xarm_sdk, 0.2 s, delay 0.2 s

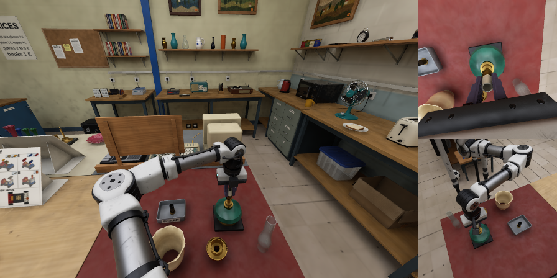R 690 -147 992, 0 0 -100, 0 -100 0, 20. Base. Camera 260 -10 1500, 87 -10 -49, -11 -99 0
arm.set_servo_cartesian([690.5, -146.9, 992.3, 180.0, -0.1, 0.1])
arm.set_gripper_position(158)
base.move(0.0, 0.0, 0.0)

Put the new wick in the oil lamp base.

arm.set_servo_cartesian([690.6, -147.8, 975.9, 179.9, -0.2, 0.1])
arm.set_gripper_position(130)
